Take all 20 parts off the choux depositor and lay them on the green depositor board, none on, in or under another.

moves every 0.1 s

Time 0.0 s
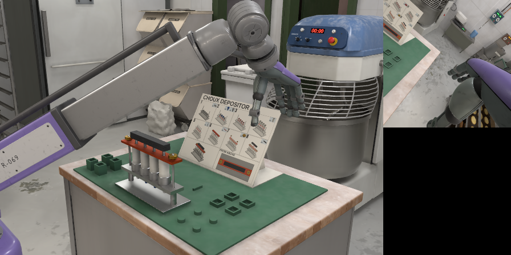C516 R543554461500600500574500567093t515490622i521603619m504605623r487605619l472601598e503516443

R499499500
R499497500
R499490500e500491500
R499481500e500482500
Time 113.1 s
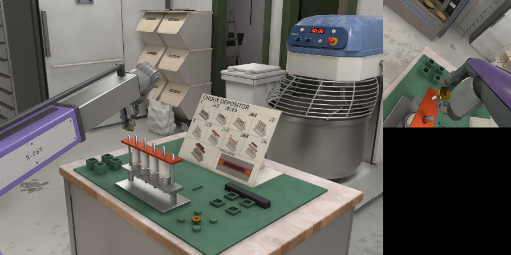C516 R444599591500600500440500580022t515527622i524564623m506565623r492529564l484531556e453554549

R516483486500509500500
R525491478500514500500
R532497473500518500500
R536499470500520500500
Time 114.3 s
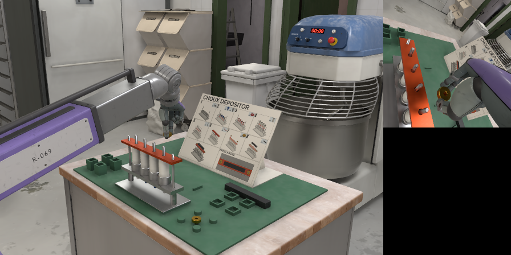C516 R482597560499600500512500599022t515527622i524564623m506565623r492529564l484531556e467552514

R534500471500521499500
R534500471500521499500
R535500471499520499500
R535499471499521500500
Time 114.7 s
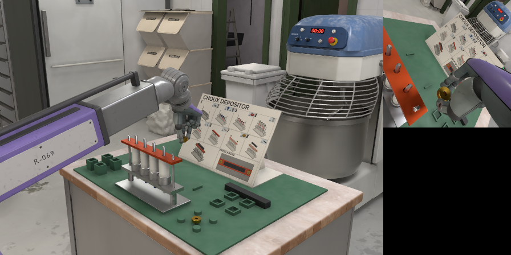C516 R496597549499600500539500592022t515527622i524564623m506565623r492529564l484531556e471552505

R535500471499521500500
R535502471500521499500
R535505471500520499500
R533512472500518499500
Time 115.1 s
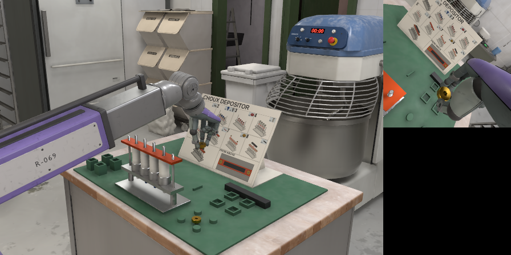C516 R509599538499600501563500578022t515527622i524564623m506565623r492529564l484531556e476553498

R530521475499517500500
R522534482499513500500
R514545489499509499500
R506553495500504499500
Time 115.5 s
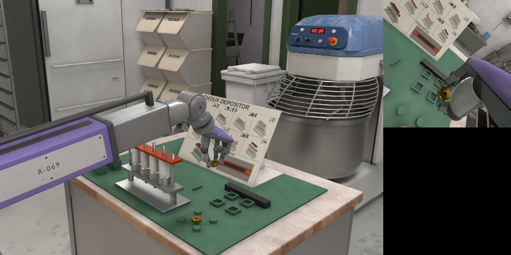C516 R518613532500600500575500566022t515527622i524564623m506565623r492529564l484531556e480563494

R500557499
R498559501
R497558501
R497552501
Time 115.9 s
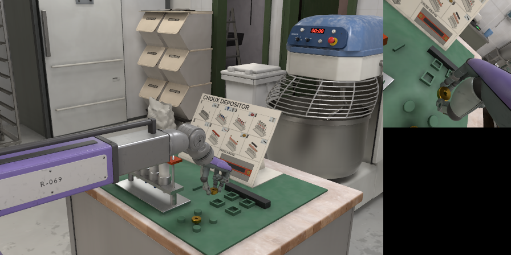C516 R517637532500600500575500566022t515527622i524564623m506565623r492529564l484531556e480583495

R497544501
R498532500
R499523499
R500516499
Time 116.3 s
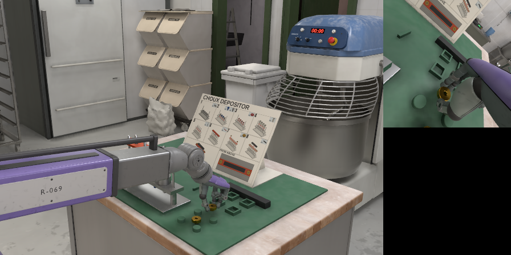C516 R516649533500600500575500566022t515527622i524564623m506565623r492529564l484531556e479595495

R500512499
R500507499
hold
hold
Rt501515495i499493498m499493497l500500501
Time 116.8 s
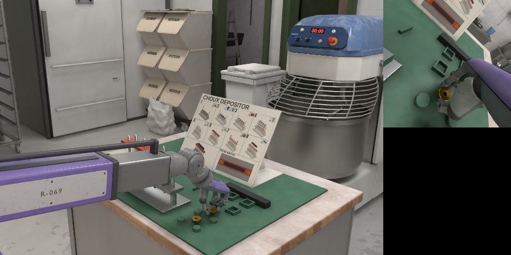C516 R517652533500600500575500566022t515527622i524564623m506565623r492529564l484531556e480598495

Rt500507498i500497499m500496499r500500499l500500501
Rt500499500i499500500m501500500r500500501l501500500
Ri499500500m501501500r500500501l501500500
Ri500501500m500501500r500500499
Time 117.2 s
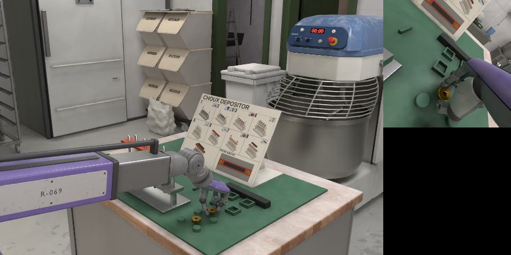C516 R517652533500600500575500566026t515525622i524565623m507567623r492529565l483531556e480598495

Rt501500500r500500499
Rt500499500i500501500m500502500
Rt500495500i500505500m500505500r500500501l500500502
Rt500494500i500509500m500507500r499501507l500499505
